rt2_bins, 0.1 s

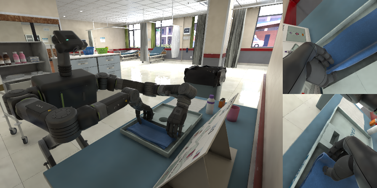R 392 238 35, 0 0 -100, 1 100 0, 20, tips 15 29 124, 21 64 125, 4 63 124, -12 65 122, -27 67 109. L 589 237 36, 0 0 -100, 0 100 0, 21, tips 15 -28 124, 21 -65 125, 4 -65 126, -12 -65 122, -28 -67 109. Base. Camera 862 -322 465, -61 72 -34, 77 64 -3

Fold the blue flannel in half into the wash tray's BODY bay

0 127 128 137 128 128 128 177 128 127 128 128 130 128 128 130 128 128 130 128 128 130 128 124 127 139 128 128 128 182 128 130 128 128 126 128 128 125 127 128 126 128 128 125 128 128 128 128
